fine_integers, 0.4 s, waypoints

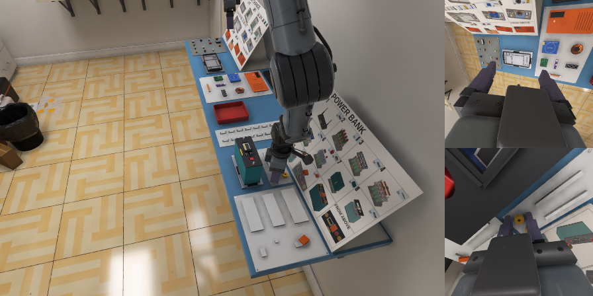R 131 -350 844, 0 0 -100, 71 70 1, 32. L 325 329 1114, 20 30 -93, -41 -84 -35, 94. Base. Camera -316 -783 1622, 32 60 -73, 88 -48 0
13138,-35014,84416,12147,28940,74,3170,32460,32923,111402,-27197,6411,-1856,9400,0,0,0

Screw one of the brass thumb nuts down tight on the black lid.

13133,-35023,84430,12158,28935,81,0,32458,32917,111403,-27198,6409,-1856,9400,-1,-4,0
